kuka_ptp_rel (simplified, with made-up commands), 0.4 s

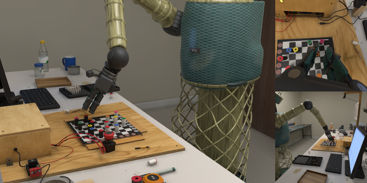R joints 121 5 33 90 -82 -55 -62, 869 -66 94, 36 -35 -86, -69 -72 0, 25. Torso joints 630. Camera 1755 967 562, -72 -63 -29, -66 75 1

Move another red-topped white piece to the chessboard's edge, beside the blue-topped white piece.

PTP_REL {A1 -2.61, A2 -3.83, A3 3.59, A4 -3.66, A5 -3.11, A6 3.79, A7 -10.83}
SET_torso({t1 0.8})
